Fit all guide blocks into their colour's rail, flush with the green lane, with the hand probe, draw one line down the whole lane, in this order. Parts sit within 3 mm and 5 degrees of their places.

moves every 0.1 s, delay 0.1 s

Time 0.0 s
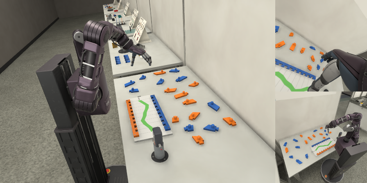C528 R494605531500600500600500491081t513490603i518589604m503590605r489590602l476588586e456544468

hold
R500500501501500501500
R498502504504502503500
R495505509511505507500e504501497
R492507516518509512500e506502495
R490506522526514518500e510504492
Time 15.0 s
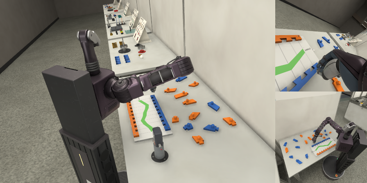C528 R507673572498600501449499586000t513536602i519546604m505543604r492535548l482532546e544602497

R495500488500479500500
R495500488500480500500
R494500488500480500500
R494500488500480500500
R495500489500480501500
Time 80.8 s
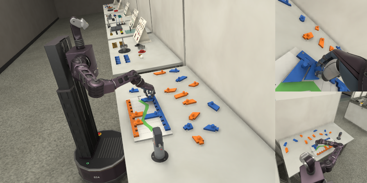C528 R501679566501600501600499510009t513527604i521549605m506548606r492534548l483532545e428627516

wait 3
R500499502
hold
R500499502
hold
hold
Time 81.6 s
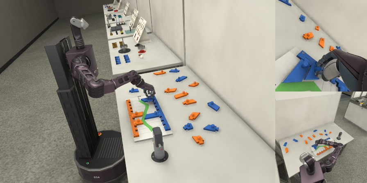C528 R501679566501600501600499510009t513527604i521549605m506548606r492534548l483532545e428627516

hold
R500503500
R499506500500500499500
R499507500
R499505500
R500505501
R500506501
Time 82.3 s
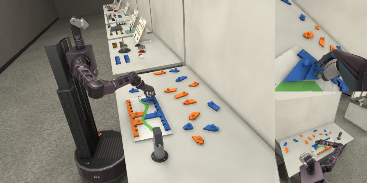C528 R501681566502600501599498510009t513527604i521549605m506548606r492534548l483532545e428628516

R500507501
R499506501
R499504501
hold
hold
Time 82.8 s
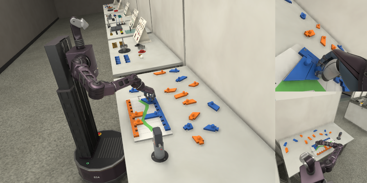C528 R501684566502600501599498510009t513527604i521549605m506548606r492534548l483532545e428630516

hold
Rt500505499i499497499m500498499l500500501
Rt501500500i500499500m500499500l500500501
Rt500498500i500502500m500502500l500500499
Rt500496500i500504500m500504500l500500499
Rt500490499i501512499m500513499r500500502l500500501
Rt500492500i500511500
Rt500496500i499507500m500507500r500499505l500501503
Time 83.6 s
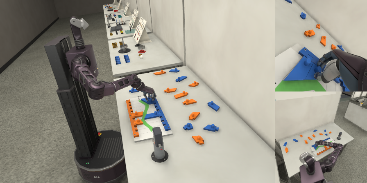C528 R501684566502600501599498510025t513519604i521557605m506557605r492534549l482532546e428630516

Rr500500503l500500503
Rt500501500m499500500r499500502
Rr499500502
R501492502l500500501
R504479505500501500500r500500502
R513474515500503500500
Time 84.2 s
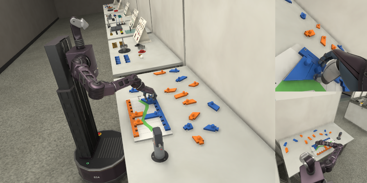C528 R501684566502600501599498510031t513518604i520561605m505561605r491534554l482532549e428630516

R526481528500506501500r500500501e534494521
R537490538500509501500
R540496541499510501500
R540499542499510500500
R540499542500510500500
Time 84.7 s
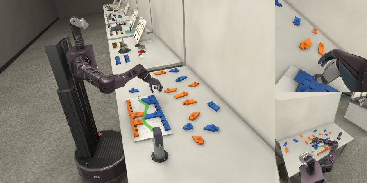C528 R514676579501600501600499499031t513518604i520561605m505561605r492533555l482532550e445628529

R539501541500510500500
R538504540500510500500e532501555
R532509533499508499500e524502549
R521515522499505499500
R510516511
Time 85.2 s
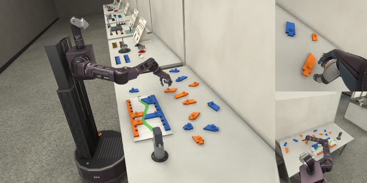C528 R533677599499600500598501482031t513518604i520561605m505561605r491533555l482532550e461629555

R503509504500501499500
hold
hold
hold
hold
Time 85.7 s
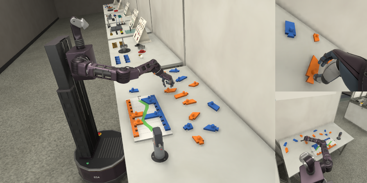C528 R536682602500600500598500480031t513518604i520561605m505561605r491533555l482532550e463632560

R499500500
hold
hold
R499500501
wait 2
R499504501t500505500i500495500m500495500
R499509501
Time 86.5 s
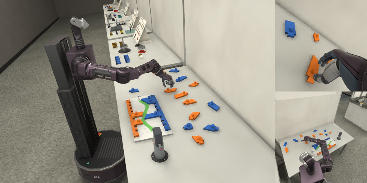C528 R536682602500600500598500480030t513518604i520561605m505561605r491533555l482532550e463632560

R499512501t500505500i500495500m500495500
R499511501t500504500i500495500m500495500
R499507501t500504500i500495500m500495500
Rt500504500i500495500m500495500
Rt500504500i500495500m500495500
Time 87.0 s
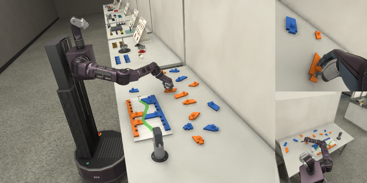C528 R535687602500600500598500480016t513525605i520553605m505553605r491533555l482532550e462635560

Rt500505500i500494500m500495500
Rt500499500i500499500m500495500
Rt500505498i499497498m500498498
Rt501512496i499495497m500497497r500501498l500501499
Rt501515495i499495498r500500497l501500498
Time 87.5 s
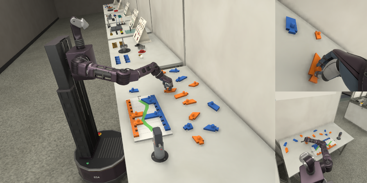C528 R535687602500600500598500480010t513526605i520549605m505548605r491534555l482532550e462635560

Rt501511497l501501498
R499497501r500500498l501501498
R499487501m500495498r500500498l501500498
R499477501i499494498r500500498l500500498
R499472501r500500498l500500498
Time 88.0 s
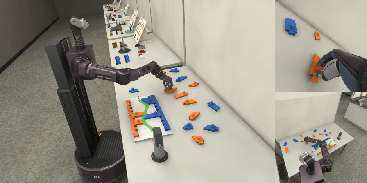C528 R536684602500600500598500480009t513528604i520550605m505549605r492534551l483533546e462634560

R500474501r500500498l500500498
R500483501r500501498
R499493501t502511497i498493498l500501499
Rr500501499l500501499
Rr500501499
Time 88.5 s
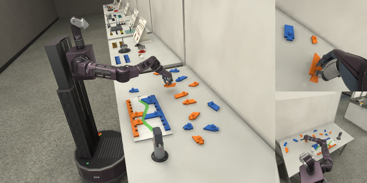C528 R535676602500600500598500480009t513528604i520550605m505549605r492535548l482534544e463629559

Rl500501499
Rt501512496l501499501
Rl501499501
hold
Rl501499501
hold
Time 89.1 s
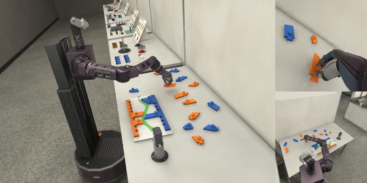C528 R535676602500600500598500480009t513528604i520550606m505549605r492535548l483533545e463629559

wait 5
R491493493e496490486
R481489483500499499500e491482471
R469490472e483478457
R462495466501498500500e477483453
R458498462501498500500e470492451
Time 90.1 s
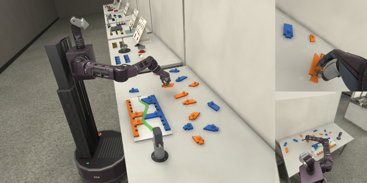C528 R529673596502600500598499481009t513528604i520550606m505549605r492535548l483533545e460624549

R458499462501498500500e465495452
R458500462501498500500
R458500462
R458499462500498500500
R458499462500498500500
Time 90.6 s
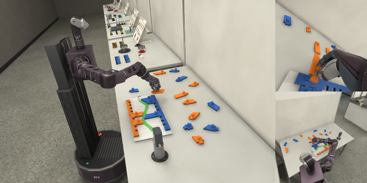C528 R509673576502600502599498484009t513528604i520550606m505549605r492535548l483533545e443621526

R459499463501498500500
R459499463501498500500
R459500463501498500500
R459500463500498499500
R460502463
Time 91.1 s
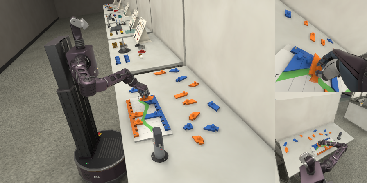C528 R491673558503600503599497487009t513528604i520550606m505549605r492535548l483533545e417621510

R463505466500498500500
R475513478
R488518490
R497514498
hold
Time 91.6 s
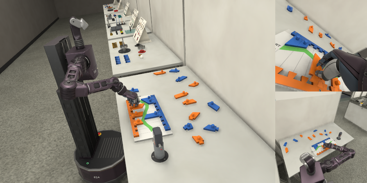C528 R474677542504600503599496490009t513528604i520550606m505549605r492535548l483533545e395619505

hold
hold
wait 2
R501499501
hold
R501499501
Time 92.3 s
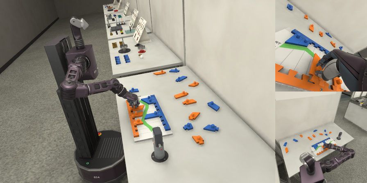C528 R474679542504600503599496490009t513528604i520550606m505549605r492535548l483533545e395620505

hold
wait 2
R500503500501500499500
R500506499502499498500
R500507499
R500506500
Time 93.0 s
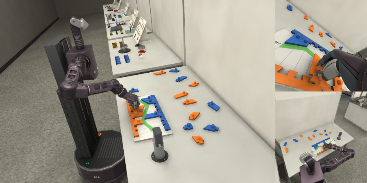C528 R475680542505600505599495490009t513528604i520550606m505549605r492535548l483533545e395620505

R500505501
R500506501
R500507501
R499508501
R499507500
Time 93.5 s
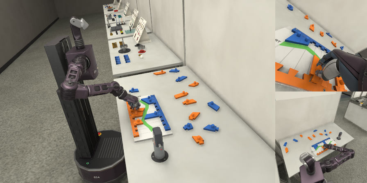C528 R475683541506600505599495491008t513529604i520551606m505549605r492535548l483533545e395620505

hold
R500506500
Rl500499501
hold
R500503500i499494498
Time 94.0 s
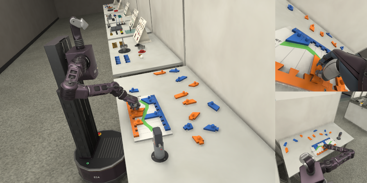C528 R475683542506600505599494491008t513529604i520551606m505549605r492535548l483533545e395621505

R500497500t501508498
R500490500m500496498
R500483500
R500483501
hold
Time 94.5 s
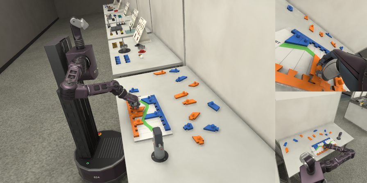C528 R475680541506600505599495491009t513528604i520551606m505549605r492535548l482532545e394620505

hold
hold
R500503500504500498500
R499506500507501497500
R498507499507501496500
